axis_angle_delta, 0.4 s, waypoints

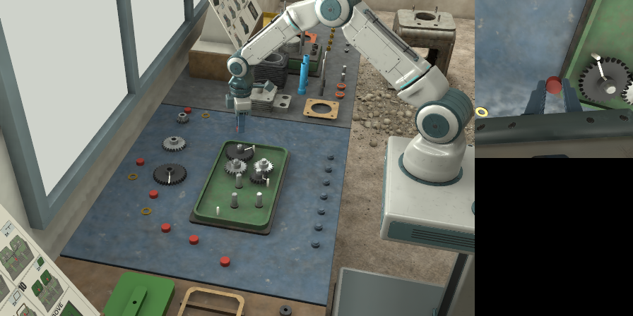R 621 -179 58, 1 0 -100, -39 92 -1, 24. Base. Camera 281 1265 1039, 19 -78 -60, -97 -24 1

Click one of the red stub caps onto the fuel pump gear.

position: -1.7 7.2 2.0; rotation: 0.29 0.94 0.16 0.2; gripper: 0.1
base: 0.0 0.0 0.0
